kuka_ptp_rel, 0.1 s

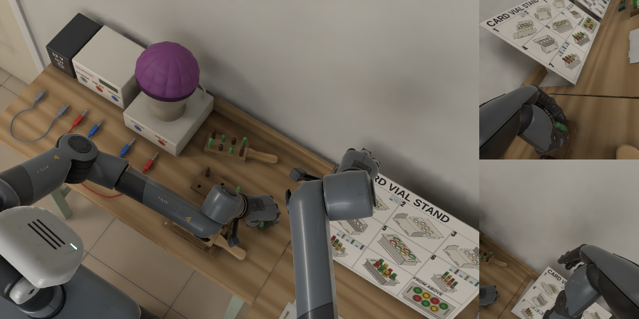R joints 7 126 17 118 110 -61 39, 520 -312 467, 0 0 -100, 100 0 0, 96, tips 17 -13 122, 29 106 123, 6 107 125, -18 107 121. L joints 57 13 -83 82 24 -49 58, 519 -203 33, 4 -6 -100, -74 66 -7, 14, tips 16 -32 123, 25 -62 125, 6 -62 124, -13 -40 66. Torso joints 706. Camera 34 -280 1439, 39 14 -91, 53 -85 9

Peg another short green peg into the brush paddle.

L: GRIP(12.8)
L: SET_index({index_x 0.2, index_y 2.9, index_z -1.0})
